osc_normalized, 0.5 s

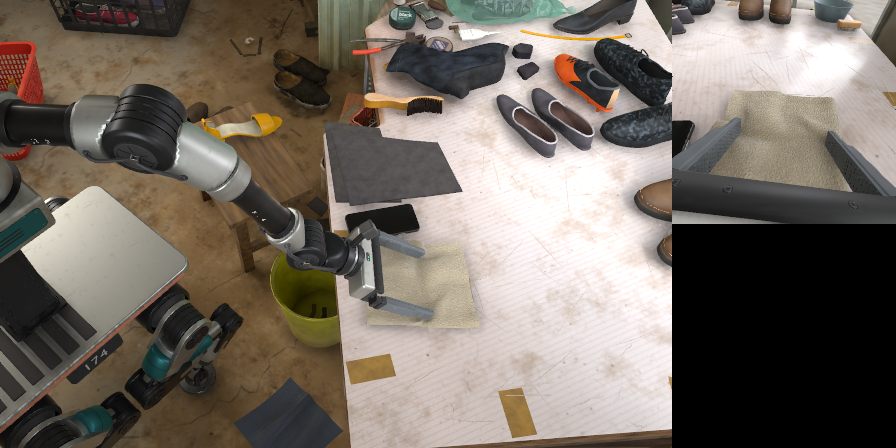R 501 -625 584, 58 -58 -57, -73 -68 -4, 124. Camera -86 -900 1652, 44 38 -81, 65 -76 1

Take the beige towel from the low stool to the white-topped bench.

[0.005, -0.002, 0.053, -0.007, 0.014, 0.002, -0.94]
